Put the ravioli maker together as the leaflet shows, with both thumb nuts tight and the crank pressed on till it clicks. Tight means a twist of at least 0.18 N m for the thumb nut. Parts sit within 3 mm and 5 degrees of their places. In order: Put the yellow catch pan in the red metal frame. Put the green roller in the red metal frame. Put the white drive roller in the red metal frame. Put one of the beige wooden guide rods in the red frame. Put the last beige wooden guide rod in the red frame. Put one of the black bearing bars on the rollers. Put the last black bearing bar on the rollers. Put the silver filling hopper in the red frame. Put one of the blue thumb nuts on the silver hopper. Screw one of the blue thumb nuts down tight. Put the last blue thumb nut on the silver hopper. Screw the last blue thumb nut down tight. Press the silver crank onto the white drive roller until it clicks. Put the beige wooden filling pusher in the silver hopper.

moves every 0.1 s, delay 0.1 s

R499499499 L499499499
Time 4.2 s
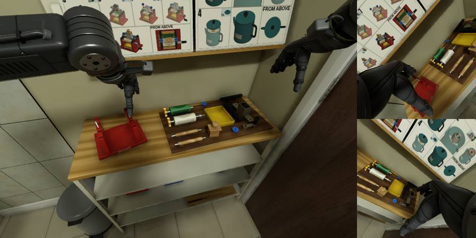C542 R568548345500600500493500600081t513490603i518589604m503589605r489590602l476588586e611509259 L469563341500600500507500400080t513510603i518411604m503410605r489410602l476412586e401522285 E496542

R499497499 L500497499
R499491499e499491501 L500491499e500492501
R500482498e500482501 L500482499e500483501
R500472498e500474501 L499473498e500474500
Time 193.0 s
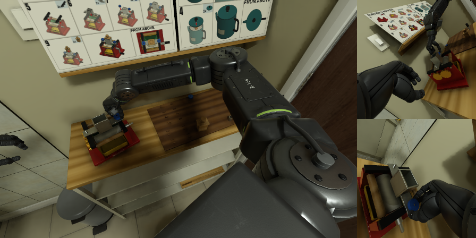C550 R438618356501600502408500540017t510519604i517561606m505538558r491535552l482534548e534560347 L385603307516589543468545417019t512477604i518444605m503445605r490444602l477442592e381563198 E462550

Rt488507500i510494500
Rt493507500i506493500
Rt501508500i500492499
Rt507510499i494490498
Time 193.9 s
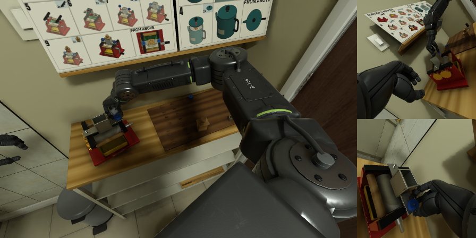C550 R438618356501600502408500540004t501528605i526552606m505538558r491535552l482534548e534560347 L385603307516589542468545417019t512477604i518444605m503445605r490444602l477442592e381563198 E462550

hold
Rt509506499
hold
Rt509507499i496493498
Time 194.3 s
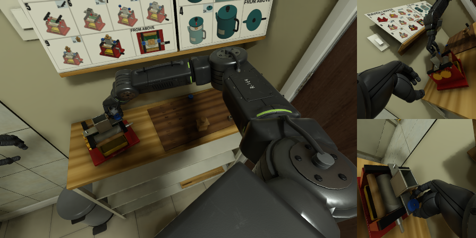C550 R438618356501600502408500540006t501527604i524553605m505538558r491535552l482534548e534560347 L385603307516589542468545417019t512477604i518444605m503445605r490444602l477442592e381563198 E462550

hold
R501499499t500499500i500501500
Rt498497500i503503500
Rt498497500i503503500
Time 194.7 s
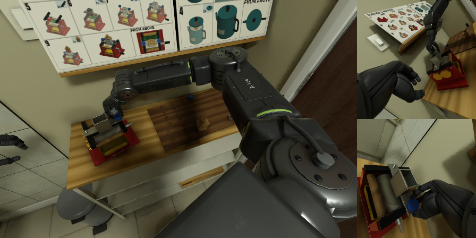C550 R438618356501600502408500540009t501525604i525555606m505538558r491535552l482534548e534560347 L385603307516589543468545417019t512477604i518444605m503445605r490444602l477442592e381563198 E462550

Rt498499500i503501500
Rt497501500i503499500
Rt497502500i503498500
Rt498503500i501497500
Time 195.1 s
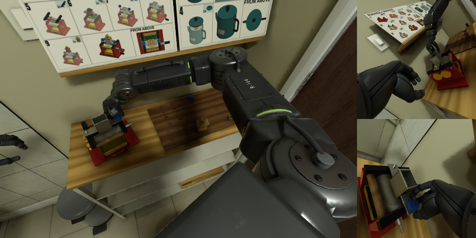C550 R438618356501600502408500540009t498524604i529555606m505538558r491535552l482534548e534560347 L385603307516589542468545417019t512477604i518444605m503445605r490444602l477442592e381563198 E462550

Rt502505500i499496499
Rt506508499i495492498
Rt509510499i493490497
Rt510507500
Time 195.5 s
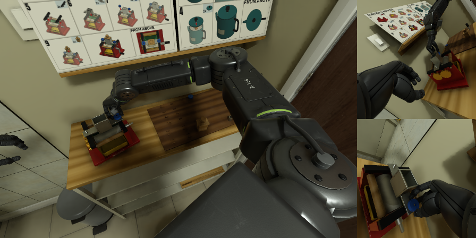C550 R438618356501600502408500540004t499528604i527551605m505538558r491535552l482534548e534560347 L385603307516589542468545417019t512477604i518444605m503445605r490444602l477442592e381563198 E462550

Ri495493498
hold
Ri496493498
hold
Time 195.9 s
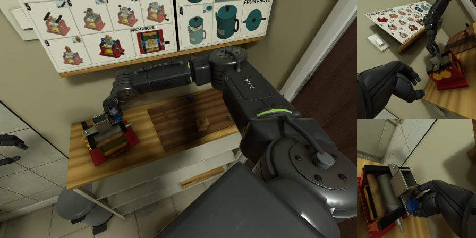C550 R438618356501600502408500540005t500527605i526551605m505538558r491535552l482534548e534560347 L385603307516589542468545417019t512477604i518444605m503445605r490444602l477442592e381563198 E462550

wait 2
Ri496493498
hold
Rt506509499i496492498
Rt503504499i499497499
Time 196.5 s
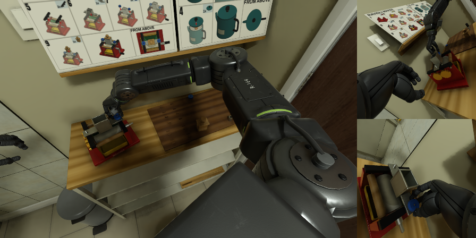C550 R438618356501600502408500540005t500527604i525552605m505538558r491535552l482534548e534560347 L385603307516589543468545417019t512477604i518444605m503445605r490444602l477442592e381563198 E462550

Rt498499500i502502500
Rt497497500i503504500
Rt501496500i500506500
Rt507494500i494507500
Rt513493500i489506500
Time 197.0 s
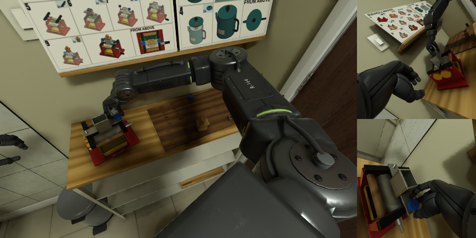C550 R438618356501600502408500540010t499524605i527556605m505538558r491535552l482534548e534560347 L385603307516589542468545417019t512477604i518444605m503445605r490444602l477442592e381563198 E462550

Rt513495500i488504500
Rt499501500i500499500m500500501
Rt502499500i497500500m500499504r500499502l500500501
Rt502498500i497500500r500499503
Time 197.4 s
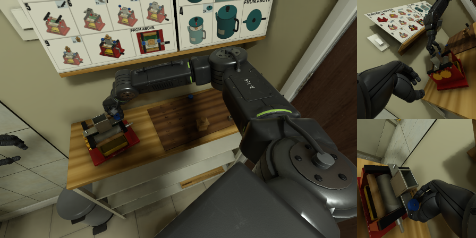C550 R438618356501600502408500540017t508520605i518560606m505538558r491535552l482534548e534560347 L385603307516589543468545417019t512477604i518444605m503445605r490444602l477442592e381563198 E462550

Rt505505500i495501500m500499503l501499502
R500500501499501501500t502507500i497496500
R500500502498501502500i499495500
Rt500501500i499494500
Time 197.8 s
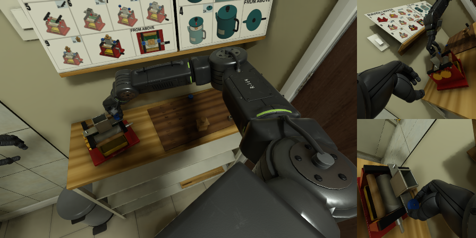C550 R438618356501600502409500540014t512522605i513559606m505536562r492534555l482533550e534560347 L385603307516589543468545417019t512477604i518444605m503445605r490444602l477442592e381563198 E462550

Rt500503499i500498500
Rt501518495i502486496m500500499r500500499
Rt503533486i505473488m500500497r500500497l500500498
R501499500500504500500t505543477i507464479
R500499500500509500500m500500497
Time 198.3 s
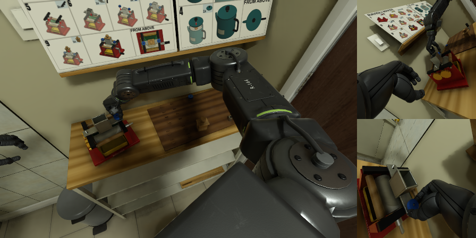C550 R438618357500600500409500541011t513522605i512555605m505537560r492534554l482533549e534560347 L385603307516589543468545417019t512477604i518444605m503445605r490444602l477442592e381563198 E462550

R500499500500513500500t505541478m500500497r500500498l501500498
R500499500500514500500i507465480r500500498
R500499500500515500500m500500497r500500498l500500498
R500499500500515500500e492499499
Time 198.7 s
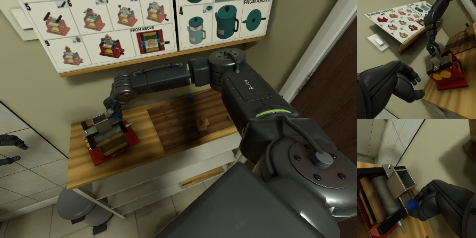C550 R438618357500600500415500553010t511523605i513555605m505537557r492534551l483533546e532561347 L385603307516589543468545417019t512477604i518444605m503445605r490444602l477442592e381563198 E462550

R501499500501515500500m500500498r500500498l500500498e492498499
R501499500501515500500
R501499500501515500500t511540478m500501498r500501498l500501498
R501499501500515501500
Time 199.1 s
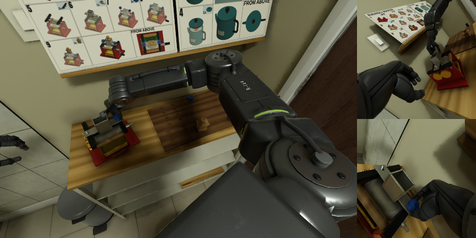C550 R438619356500600500424500565010t507523604i514555605m505537555r492534549l482533545e531562347 L385604307516589543468546417019t512477604i518444605m503445605r490444602l477442592e381564198 E462550

R501499501500515501500
R501499501500515500500
R501499500500515500500t513540478r500501499l500501499
R501499500500516500500
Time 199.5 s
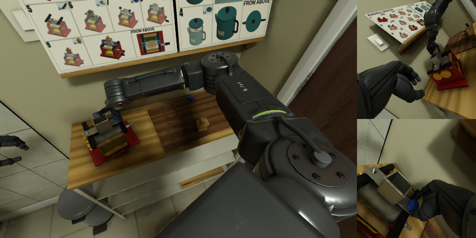C550 R438619357499600500437500578010t507523604i514555605m505538553r492535548l482534543e528563346 L385604307516589543468545417019t512477604i518444605m503445605r490444602l477442592e381564198 E462550

R501499500500516500500e486495498
R501499500501515500500e484489498
R501499501501515500500e483485498
R501499501500515500500t514541478i506466481r500501499e483485498
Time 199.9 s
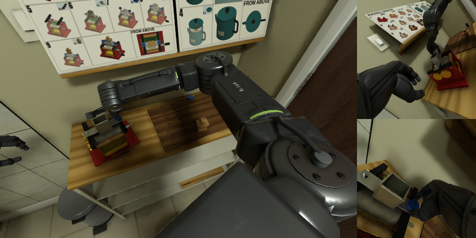C550 R438620356500600500454500589010t508523604i514555605m505538553r492535547l482535543e523561345 L385605307516589542468545417019t512477604i518444605m503445605r490444602l477442592e381564198 E462550

R501499501500515500500e482485497
R501499501500515500500e482485496 Le500500501
R501499500500515500500e482485496
R501499500500515500500e482485494
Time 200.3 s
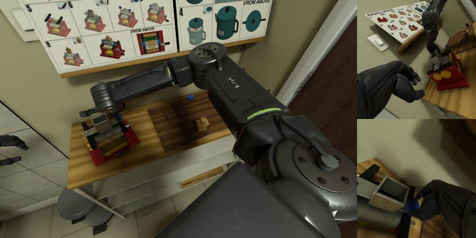C550 R438619357499600500467500595011t509523605i514555605m505538553r492536547l482535542e519556345 L385604307516589543468546417019t512477604i518444605m503445605r490444602l477442592e381564198 E462550

R501499500500515500500e481485494
R501499500500515500500t514541477e481485493
R501499500500511500500e486490495
hold
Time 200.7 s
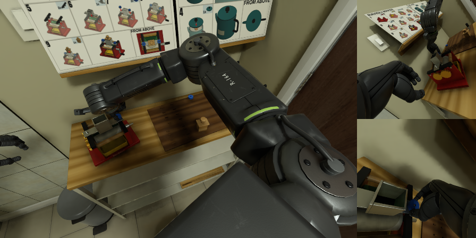C550 R438619357499600500484500599010t509523605i514555605m505538553r492536547l482535542e514550343 L385603307516589543468545417019t512477604i518444605m503445605r490444602l477442592e381563198 E462550

hold
hold
hold
R501499500500504500500t515541476
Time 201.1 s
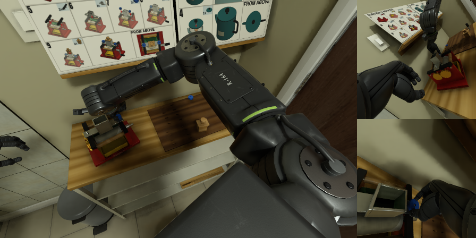C550 R438620357500600500489500599010t509523605i514555605m505538553r492536547l482535542e512550343 L385605307516589543468545417019t512477604i518444605m503445605r490444602l477442592e381564198 E462550

R501499500500507500500e491496496
R501499500500509500500e489494495
R501499500500509500500e489493495
R501499500500509500500e489493495
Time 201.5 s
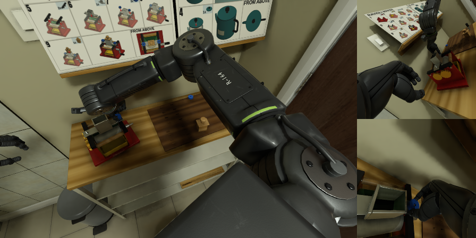C550 R438618357500600500495500600011t510523605i514555605m505538553r492536547l482535542e510547342 L385603307516589543468545417019t512477604i518444605m503445605r490444602l477442592e381563198 E462550

R501499500500509500500e487494494
R501499499500510500500e488494494
R501499499500509500500e489496495
R501499500t515541476e491497496
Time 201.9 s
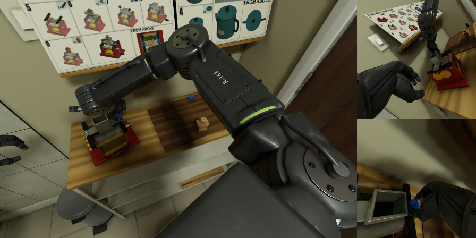C550 R438619357500600500505500600010t510523604i514555605m505538553r492536547l482535542e507545340 L385603307516589542468545417019t512477604i518444605m503445605r490444602l477442592e381563198 E462550

R501499500500504500500
hold
hold
hold
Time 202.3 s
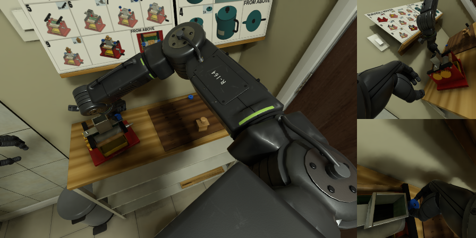C550 R438619357500600500509500600011t510523605i514555605m505538553r492536547l482535542e506545339 L385604307516589543468545417019t512477604i518444605m503445605r490444602l477442592e381563198 E462550

Rt513533485i504473488
Rt505512497i501490497
R500499500t500499500i500501500e496497498
Rt500499500i500501500e496496497
Rt501499500i500502500
Rt502499500i500502500
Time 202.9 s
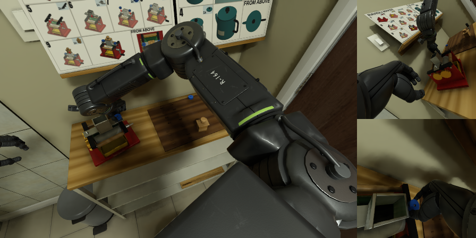C550 R438619357500600500510500600014t509521605i514557605m505538553r492536547l482535542e505544339 L385604307516589543468546417019t512477604i518444605m503445605r490444602l477442592e381564198 E462550

Rt502494499i500505500m500500501r500499501l500500501
Rt503488499i499511500m500499505l500499503
Rt502491500i499508500m500500505r500498505l500499505
Rt501496500i499504500m500500505r500499504
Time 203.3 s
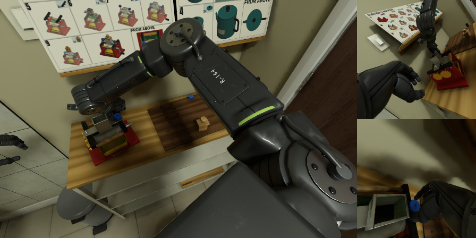C550 R438618357500600500510500599026t512513604i513565605m505537556r492535548l482534544e505543339 L385603307516589543468545417019t512477604i518444605m503445605r490444602l477442592e381563198 E462550

Rm500500505l500500502
R502499499t501502500i500499500r500500502l500500501
R502497500l500500501e498494498
R503488500r500500502e498484497
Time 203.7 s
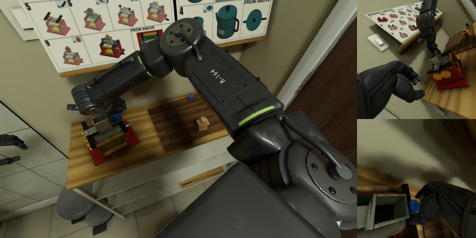C550 R438618357500600500510500599028t512511604i513567605m505537561r492534552l481534547e505543339 L385603307516589543468545417019t512477604i518444605m503445605r490444602l477442592e381563198 E462550

R506480502500499500500r500500503l501499502e501476496
R517482508500496500500e515478503
R532490515500492500500e531485510
R546499524500489500500
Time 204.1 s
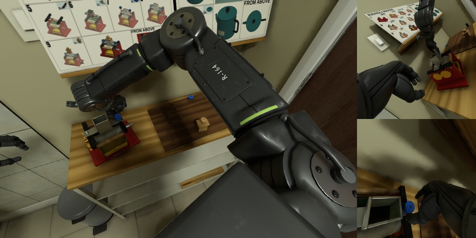C550 R440614358500600500509500600027t513512604i513566605m505537562r492534555l482533549e507537338 L385604307516589543468546417019t512477604i518444605m503445605r490444602l477442592e381564198 E462550

R555505530500487500500
R560508532500486500500
R561510531500485500500e573517514
R560511531500485500500e577529510
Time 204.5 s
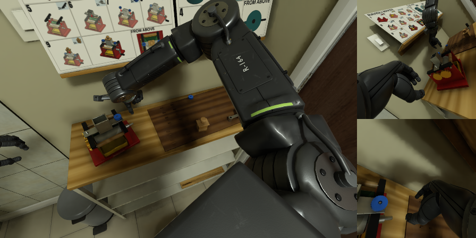C550 R456615367500600500494500600027t513512604i513566605m505537562r492534555l482533550e525535344 L385604307516589543468546417019t512477604i518444605m503445605r490444602l477442592e381564198 E462550

R560513532500486500500e578537504
R561514534500486500500e574534496
R562515535500486500500e566525490
R560515536501486500500e556520487
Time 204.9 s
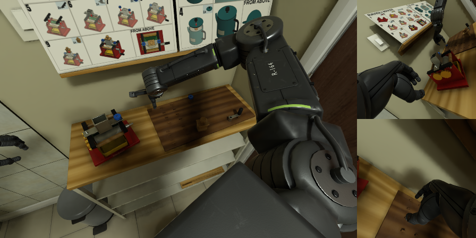C550 R476619378500600500477500597027t513512604i513566605m505537562r492534555l482533550e551545346 L385604307516589543468545417019t512477604i518444605m503445605r490444602l477442592e381563198 E462550

R558514537501486500500e548517485
R556515538501486500500e538513486
R555515540500486500500e529510488
R553515543500486500500e519510491
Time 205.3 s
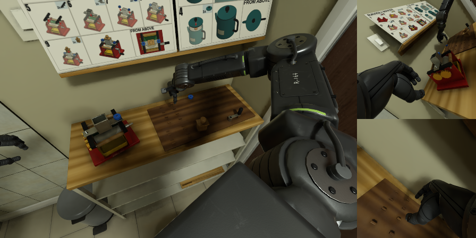C550 R495624391500600500461500592027t513512604i513566605m505537562r492534555l482533550e569551341 L384603307516589542468545417019t512477604i518444605m503445605r490444602l477442592e380563198 E462550

R550515545500487500500e508511496
R544515547501488500500
R535515547502490500500
R521515538502493500500
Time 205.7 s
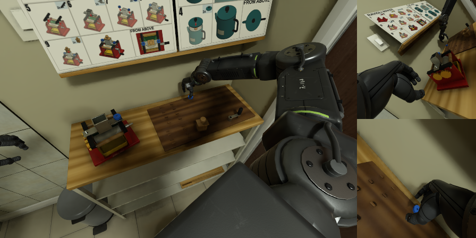C550 R512630406500600499447501585027t513512604i513566605m505537562r492534555l482533550e573554339 L384603307516589542468545417019t512477604i518444605m503445605r490444602l477442592e380563198 E462550

R509514527
R501510514
R499506506
hold
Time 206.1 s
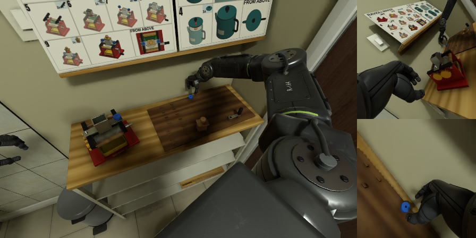C550 R518635417500600500442500581027t513512604i513566605m505537562r492534555l482533550e568559341 L384603307516589542468545417019t512477604i518444605m503445605r490444602l477442592e380563197 E462550

hold
hold
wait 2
R499499498
R498498498
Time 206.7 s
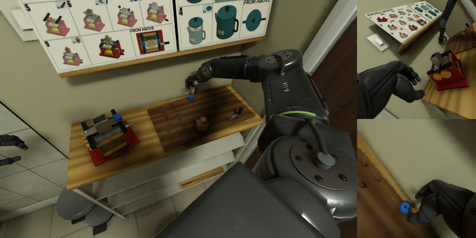C550 R517636418500600500442500581027t513512604i513566605m505537562r492534555l482533550e567559342 L384603307516589542468545417019t512477604i518444605m503445605r490444602l477442592e380563198 E462550

hold
hold
hold
R499508499500499500500
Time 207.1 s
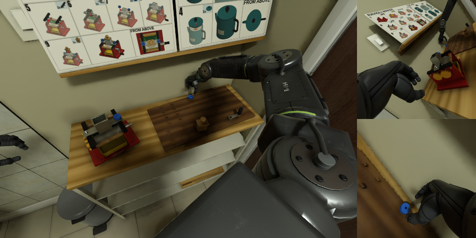C550 R517636418500600500442500581027t513512604i513566605m505537562r492534555l482533550e567559342 L384603307516589542468545417019t512477604i518444605m503445605r490444602l477442592e380563198 E462550

R498516499
R498523499
R498523499
R499519499501500500500
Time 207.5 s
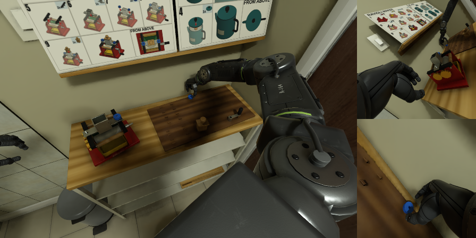C550 R516641418500600500441500581027t513512604i513566605m505537562r492534555l482533550e564562342 L384603307516589542468545417019t512477604i518444605m503445605r490444602l477442592e380563198 E462550

R500514499
R500508499
hold
hold
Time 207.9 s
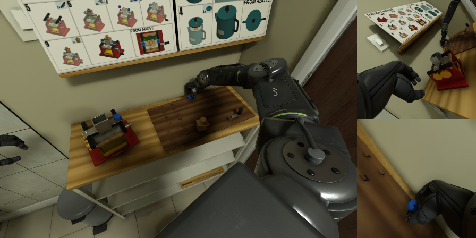C550 R516646418500600501441499581027t513512604i513566605m505537562r492534555l482533550e562566343 L384603307516589542468545417019t512477604i518444605m503445605r490444602l477442592e380563198 E462550

hold
Rt500503500i500497500
Rt500505500i500495500
Ri500495500
Rt500504500i500495500
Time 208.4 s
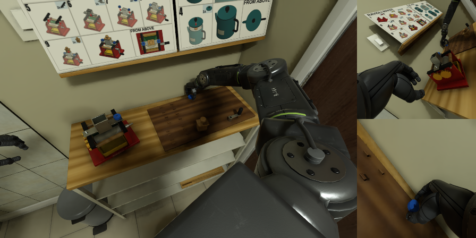C550 R516646418500600501441499581021t513516604i513562605m505537562r492534555l482533550e562566343 L384603307516589542468545417019t512477604i518444605m503445605r490444602l477442592e380563198 E462550

Rt500504500i500495500
Ri500495500
Rt500504500i500495500
Rt500504500i500495500
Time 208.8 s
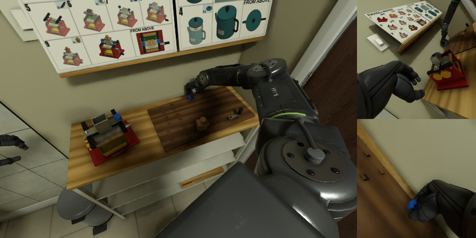C550 R516646418500600501441499581015t513519604i513558606m505537562r492534555l482533550e562566343 L384603307516589542468545417019t512477604i518444605m503445605r490444602l477442592e380563198 E462550

Rt500501500i500497500
Rt500505499i501493498m500500499r500500499
R500497498t500510497i501489496m500500497r500500497l500500498
R500490497t501512497i502489496l501500498
R501481494t501514497i502489497m500500497
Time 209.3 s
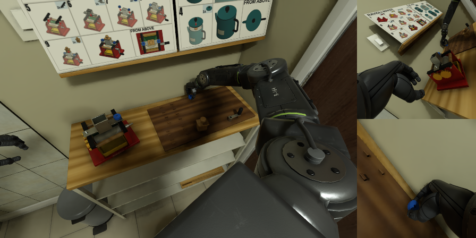C550 R516646418500600501441499581013t513520604i513555605m506537560r492534553l482533549e562566343 L384603307516589542468545417019t512477604i518444605m503445605r490444602l477442592e380563198 E462550

R501476482500498499500t501513497m500500497r500500498l501500498e518477496
R499476466500496500500t501513497i501488497r500500498
R490475453500493500500t501513497i501486496m500500497r500500498l500500498
R479473446499490500500r499500498l500500498
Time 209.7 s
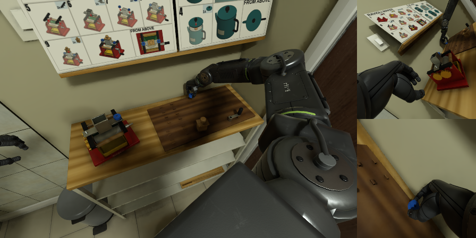C550 R516638409500600501438499579012t513521604i513555605m506537556r492534551l483533546e571557340 L385604307516589542468545417019t512477604i518444605m503445605r490444602l477442592e380563198 E462550

R469470446499487500500i502487496m500500498r499500498
R463469449499486500500m500500498r500500498l500501498
R458470453499485500500
R455472456499484500500
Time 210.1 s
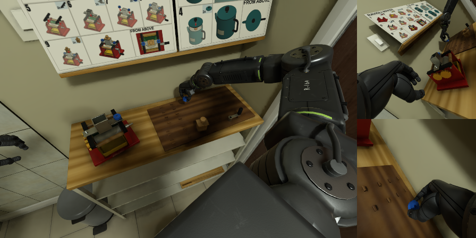C550 R506629394500600501429499570012t513521604i513555605m506537554r492534549l482533544e577554337 L384603307516589542468545417019t512477604i518444605m503445605r490444602l477442592e380563198 E462550

R451473458499483500500m500501499r500501499l500501499
R449475459499483500500
R447475461500483500500
R447475462500483501500
